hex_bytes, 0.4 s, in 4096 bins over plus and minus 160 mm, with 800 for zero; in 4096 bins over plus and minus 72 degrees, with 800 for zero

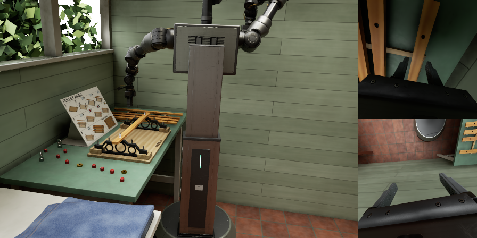R 486 78 2094, 0 100 0, -100 0 4, 110. L -370 593 2249, 0 100 0, 19 0 98, 44. Base. Camera 642, 1 30 96, 100 -3 0

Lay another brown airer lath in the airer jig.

8008008008008008000007FE80980C800800800989800800800
